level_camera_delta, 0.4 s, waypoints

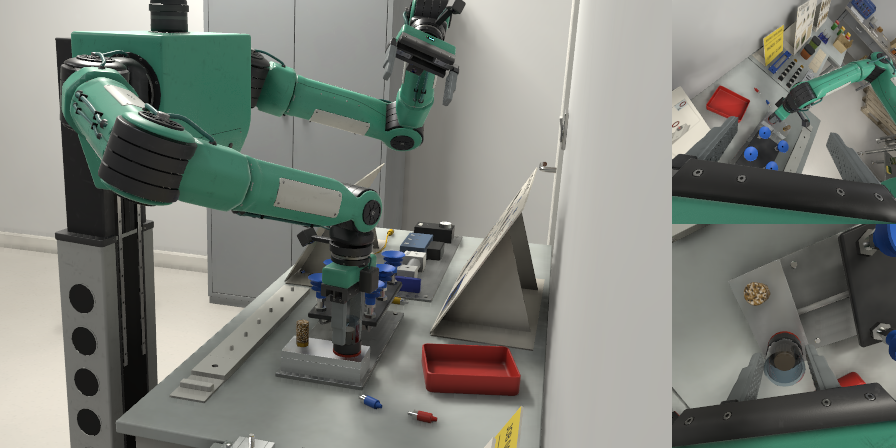R 32 492 1164, -1 100 0, 45 0 89, 52. L 152 111 1402, -16 60 -78, -93 -37 -9, 110. Base. Camera 575, 1 26 97, 100 -3 0

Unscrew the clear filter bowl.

R501500500499604500500 L500500500500500500500
